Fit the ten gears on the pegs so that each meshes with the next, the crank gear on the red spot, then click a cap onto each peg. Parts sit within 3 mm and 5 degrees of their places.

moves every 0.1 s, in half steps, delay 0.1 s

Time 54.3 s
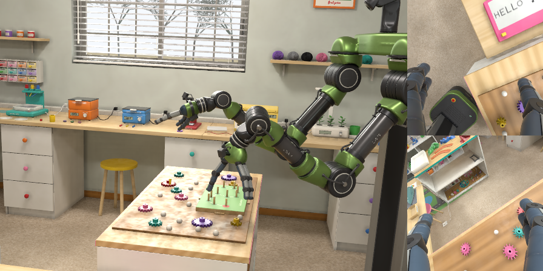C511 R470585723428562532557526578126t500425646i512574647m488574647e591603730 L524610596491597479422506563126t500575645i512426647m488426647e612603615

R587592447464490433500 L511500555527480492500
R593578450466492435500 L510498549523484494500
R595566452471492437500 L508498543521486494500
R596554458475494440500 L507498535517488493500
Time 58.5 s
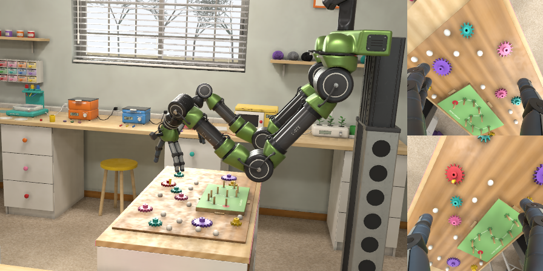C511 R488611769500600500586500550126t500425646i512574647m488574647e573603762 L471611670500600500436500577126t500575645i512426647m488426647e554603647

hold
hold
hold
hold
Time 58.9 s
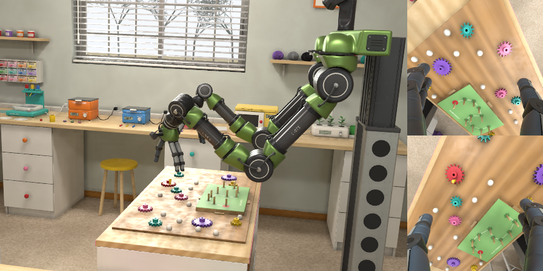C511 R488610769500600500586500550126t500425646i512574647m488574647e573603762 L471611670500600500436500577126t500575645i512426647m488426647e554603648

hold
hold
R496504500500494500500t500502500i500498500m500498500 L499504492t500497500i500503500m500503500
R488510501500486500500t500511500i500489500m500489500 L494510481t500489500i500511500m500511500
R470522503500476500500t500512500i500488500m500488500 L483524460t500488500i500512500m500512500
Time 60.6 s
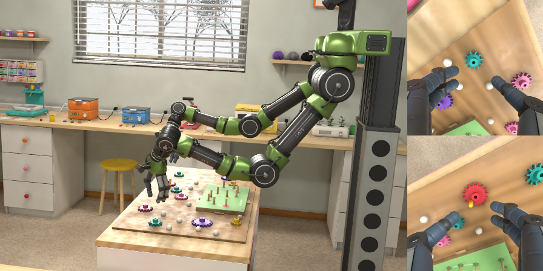C511 R466636772500600500548500588042t500470646i512529647m488529647e559588767 L462638653500600500435500576045t500531646i512469647m488469647e557606640

R502558500t500504500i500497500m500497500 L502560500t500497500i500503500m500503500
R502546500t500504500i500495500m500495500 L502550500t500493498i500506499m500506499
R504534500t500500501i500499500m500499500 L502540500t500485496i500512497m500512497
R504524500t500511497i500491498m500491498 L502526500500502500500t500497499i500503499m500503499
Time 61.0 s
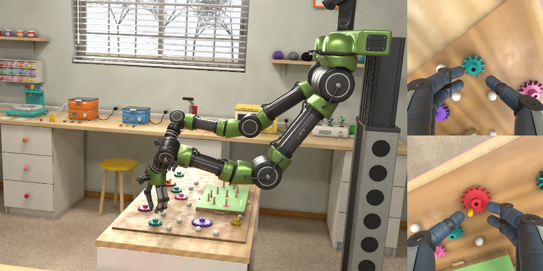C511 R466646772500600500547500588032t500476645i512525646m488525646e559588767 L462648653500600500435500576029t500523645i512477647m488477647e559607640

Rt500501500i500498500m500498500 L502516500t500505502i500497501m500497501
R502508500t500507498i500494499m500494499
Rt500496501i500502501m500502501
hold
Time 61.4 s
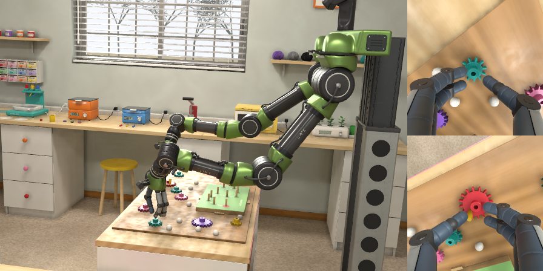C511 R466649772500600500547500588022t500480644i512520646m488520646e559588767 L462652653500600500436500577025t500521645i512479646m488479646e559607640

hold
Rt500498501
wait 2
R504502498
R504508498
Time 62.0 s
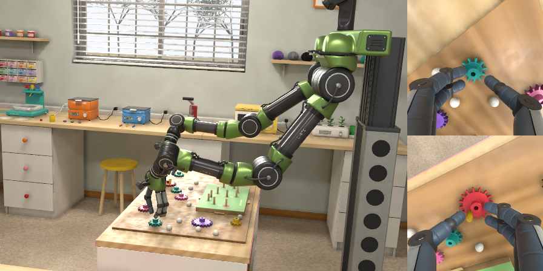C511 R466649772500600500547500588027t500477645i512522646m488522646e559588767 L462652653500600500436500577027t500523646i512478647m488478647e559607640

R504520498
R504528498
R504532498
R502530498
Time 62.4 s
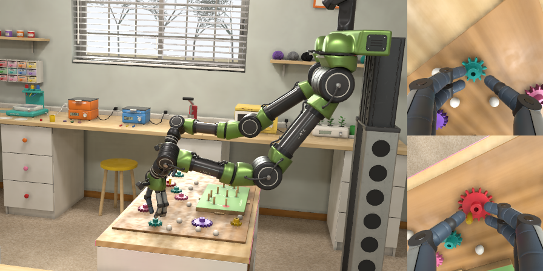C511 R466652772500600500547500588027t500477646i512522646m488522646e559588767 L462652653500600500436500577027t500523646i512478647m488478647e559607640

R502524498500498500500
R502518498
hold
R502504500500500500500
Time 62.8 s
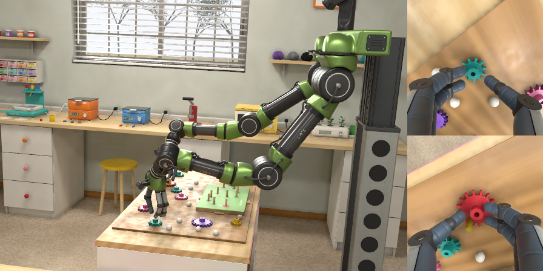C511 R466656772500600500547500588027t500477646i512522646m488522646e558587767 L462652653500600500436500577027t500523646i512478647m488478647e559607640

hold
hold
hold
R504498500t500504500i500496500m500496500 L502502498
R504500500t500505500 L504506498
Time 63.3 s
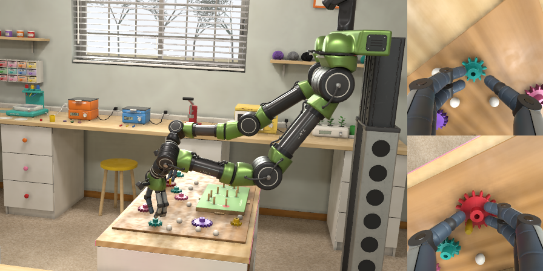C511 R466657772500600500547500588027t500477646i512522646m488522646e557586767 L462652653500600500436500577027t500523646i512478647m488478647e559607640

Rt500505500i500495500m500495500 L504512498
Rt500505500i500495500m500495500 L504518500
Rt500505500i500495500m500495500 L502520500
R504496496t500505500i500495500m500495500 L502520500
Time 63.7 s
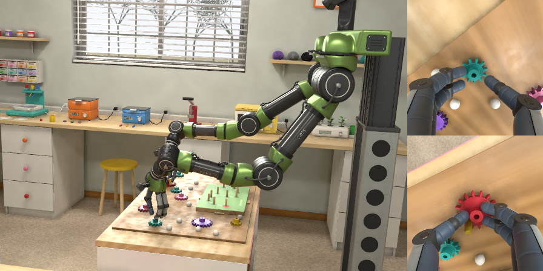C511 R466657772500600500547500588017t500483646i512517646m488517647e558586767 L462654652500600500436500577027t500523646i512478647m488478647e560607640

R511490491t500500499i500495500m500500499 L502514500
R520482480t500502499i500499500m500498499 L502510500
R534468461t500506498i500498499m500496499
R551456440t500508498i500497499m500495499
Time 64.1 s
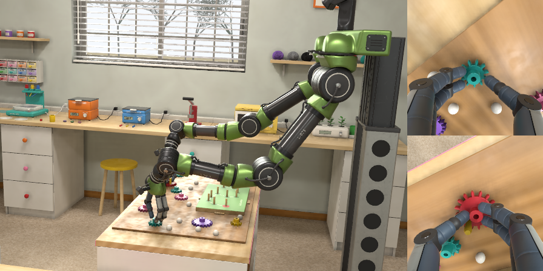C511 R467656771500600500547500588014t500483646i512513647m488516647e559588766 L462657652500600500436500577027t500523646i512478647m488478647e560608640

R569442420500498500500t500506498i500497498
R583434405500496500500i500496498m500494498
R590438395t500505498m500493498
R592446392500494498500t500506498i500495498
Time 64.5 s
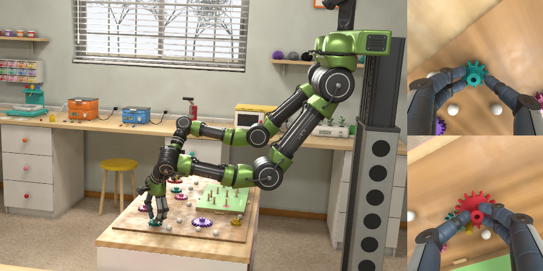C511 R475649760499600500546500589012t500485645i512514646m488516647e569599760 L462657652500600500436500577027t500523646i512478647m488478647e560608640

R594460390500494498500
R594472390498492498500
R594484390498492498500
R594492392498490500500
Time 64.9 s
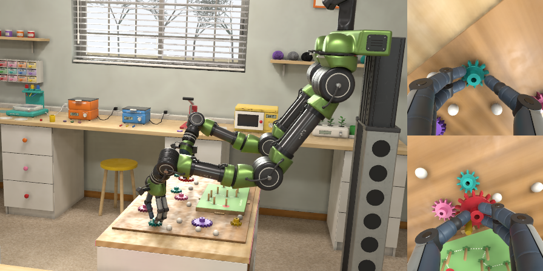C511 R487642746499600501544500590012t500485645i512513646m488515647e580608753 L462657652500600500436500577027t500523646i512478647m488478647e560608640

R594496392500490500500
R594498392500488500500
R594498390500486498500
R594498390498486498500
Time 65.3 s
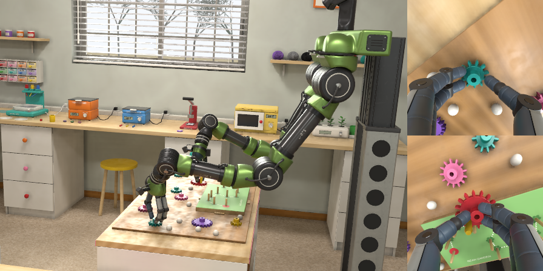C511 R503641727499600501539500592012t500485645i512513646m488515647e592614747 L462657652500600500436500577027t500523646i512478647m488478647e560608640

R592500392498484498500
R592500394498484500500
R587502399500484500500
R578506409500486500500
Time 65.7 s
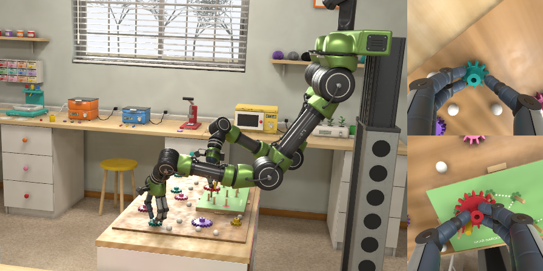C511 R516641711500600500531500595012t500485645i512513646m488515647e601617743 L462657652500600500436500577027t500523646i512478647m488478647e560608640

R563508427500488500500
R549510444
R533510465
R522508478
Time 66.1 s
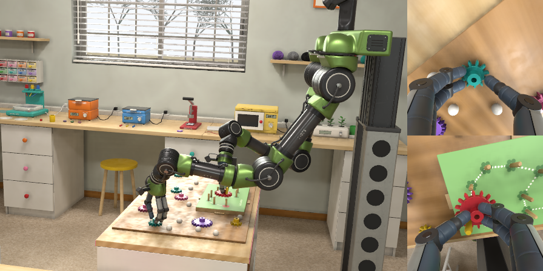C511 R527642698499600501525499597012t500485645i512513646m488515647e607619741 L462657652500600500436500577027t500523646i512478647m488478647e560607640

hold
R507500495498500500500 L502498500
hold
hold
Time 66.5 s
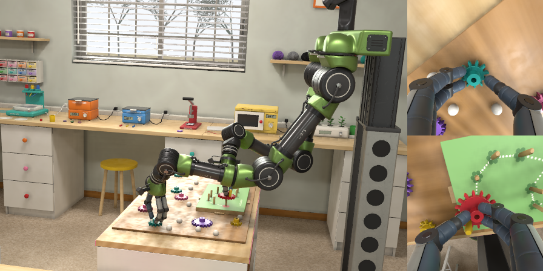C511 R529643695500600501524500597012t500485645i512513646m488515647e609619741 L462657652500600500436500577027t500523646i512478647m488478647e560607640

hold
R500504504500498500500
R500510504i500496499m500493497
R500516504
R500518502500498500500
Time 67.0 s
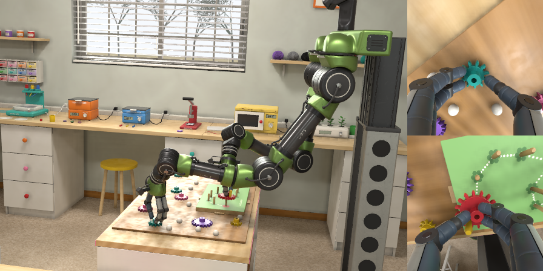C511 R529644695500600500524500597012t500485645i512513646m488515647e609619741 L462657652500600500436500577027t500523646i512478647m488478647e560607640

R502524502
R502530502
R502534502
R502532500
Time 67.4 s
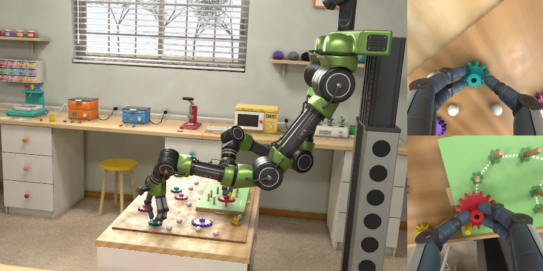C511 R529647695500600500523500597012t500485645i512513646m488515647e610620742 L462657652500600500436500577027t500523646i512478647m488478647e560607640

R502526500
R502520500
R502512500
hold
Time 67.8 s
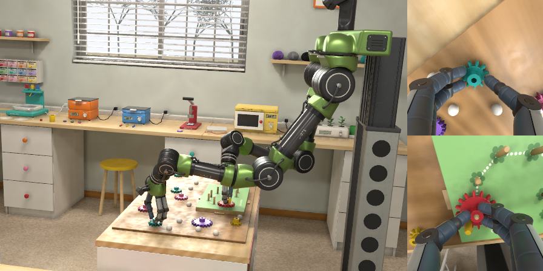C511 R529652695500600500523500597012t500485645i512513646m488515647e611620742 L462657652500600500436500577027t500523646i512478647m488478647e560607640

hold
hold
Rt500505499i500497499m500495499 L502500500t500495500i500504500m500504500
R502498500t500502500i500499500m500498500 L502500500498500502500i500505500m500505500
Rt500499500i500501500m500501500 Lt500494500i500505500m500505500
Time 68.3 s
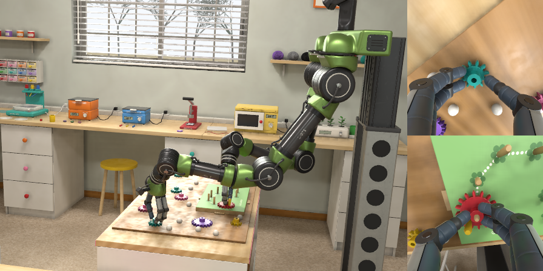C511 R529653695500600500523500597012t500485646i512513646m488515647e611620742 L462657652500600500436500577026t500522646i512479647m488479647e560607640

R502496500t500498500i500502500m500502500 L502500502t500494500i500505500m500505500
R502492502t500497500i500503500m500503500 Lt500494500i500505500m500505500
R502486502t500496500i500504500m500504500 L504498502t500499500i500505500m500502500
R502474502t500494500i500507500m500505500 L509492509t500498499i500501499
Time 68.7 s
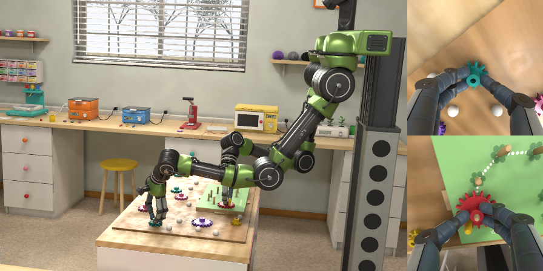C511 R529653695500600500523500597015t500483646i512515647m488517647e611620742 L462657652500600499436500577015t500516646i512484647m488484647e560608640

R502464502m500503500 L521484518t500494497i500503498m500504498
R503460510500502500500 L537468535t500491497i500504498m500506498
R504462524 L558456551500502500500
R508470551500506500500 L578442569500506500500t500493498i500505499m500506498
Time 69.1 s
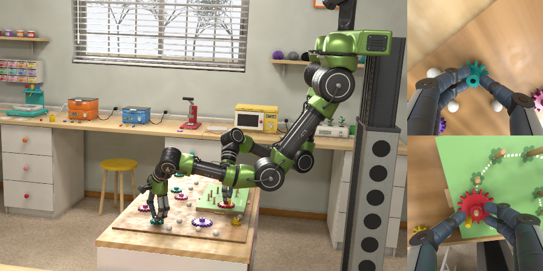C511 R529649696500600500523500597026t500478646i512521647m488521647e610620742 L463656654500600499436500577013t500514645i512485646m488484647e562609641

R509478577500512500500 L593434585500508500500t500494498m500507498
R513488606500516500500 L600436593500510500500
R513492626500522500500 L604446596500510498500
R514498638500524500500 L606460596500512498500
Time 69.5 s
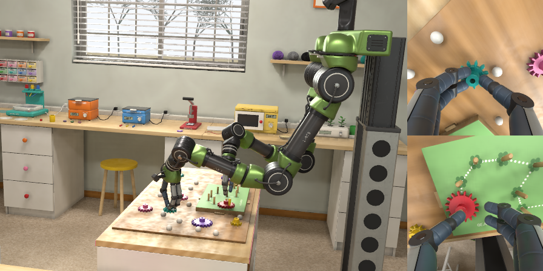C511 R530644705500600500527500596028t500477646i512522647m488521647e612620744 L476647666499600499438500579012t500514645i512485647m488484647e571613644

R514498642500526500500 L606474596500512498500
R514500642502528500500 L606484596500514498500
R516500642502528500500 L604492596500514498500
R516500642502530500500 L604496596502516498500
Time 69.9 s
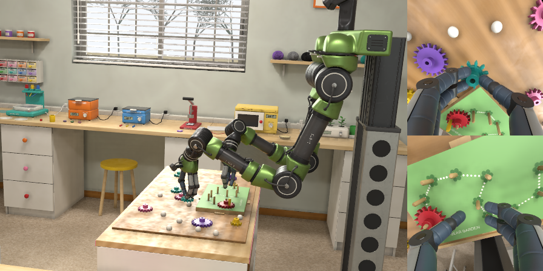C511 R532644726500600499540501592028t500477646i512522647m488521647e619621749 L492642680499600499443500582012t500514645i512485647m488484647e581617647

R516498642502530498500 L604498596502516500500
R514498642502532498500 L606500596502518500500
R513498644502532500500 L606500596500518500500
R513500644502532500500 L604500596500520498500
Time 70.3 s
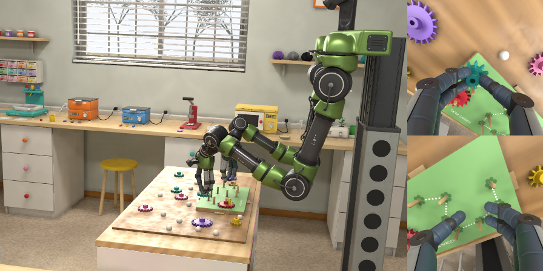C511 R533644745500600499552501585028t500477646i512522647m488521647e622622750 L506641693499600499450500586012t500514645i512485647m488484647e590619649

R513500644502532500500 L604500594500520498500
R514498642502532500500 L604500594500522498500
R514500642502532500500 L604500594500522498500
R516504642502530500500 L599502587502520500500
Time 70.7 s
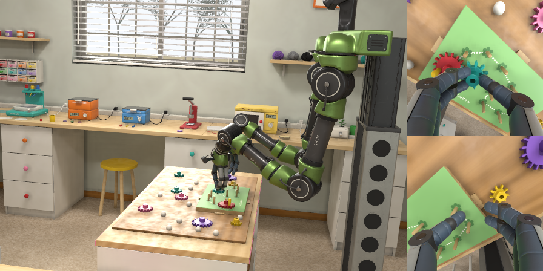C511 R535644770500600499567501574028t500477646i512522647m488521647e621622753 L523642710499600499460501592012t500514645i512485647m488484647e596620650

R516512642502528500500 L589506578502518500500
R514522632502526498500 L573510563502514500500
R512530619502522498500 L554510549
R510534595502518500500 L537510531
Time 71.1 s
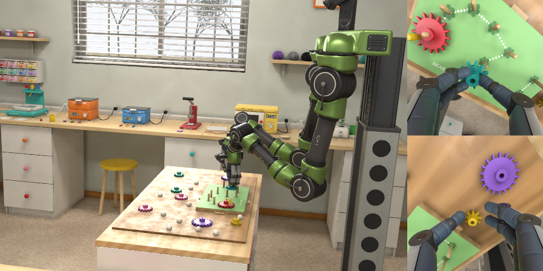C511 R537646791500600499578501563028t500477646i512522647m488521647e618621757 L537642722499600499469500595012t500514645i512485647m488484647e600621650

R508532573502512500500 L522506518
R506524547 L513504509
R504514528
hold
